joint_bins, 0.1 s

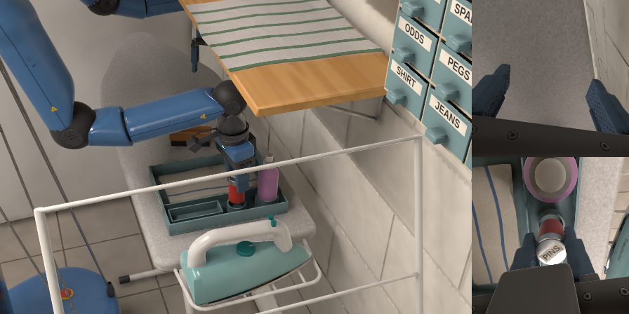R joints 8 12 93 2 -99 -20, 526 -273 970, 10 2 -99, 21 -98 1, 35. L joints 10 34 57 12 -98 -125, 598 258 961, -11 -22 -97, 90 -44 0, 94. Torso joints 831. Base. Camera 194 -1385 1890, 23 77 -59, 96 -27 2

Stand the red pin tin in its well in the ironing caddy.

128 128 126 128 129 128 0 128 128 128 128 128 128 254 128 128 128 128
